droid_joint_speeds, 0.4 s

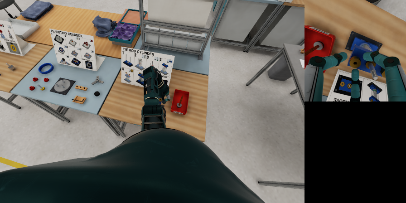R joints -15 37 54 -37 -106 -71, 546 57 961, 0 0 -100, 17 99 0, 41, tips 0 -29 153, 25 14 152, -25 15 152. Torso joints 842. Base. Camera 95 15 1720, 48 11 -87, 21 -98 0

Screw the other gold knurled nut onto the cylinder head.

[-0.02, -0.38, 0.67, -0.05, 0.69, -1.32, 0.72, 0.000, 0.000, 0.000, 0.000, 0.000, 0.000, 0.000, 0.000, 0.000, 0.000, 0.000, 0.000, 0.000]
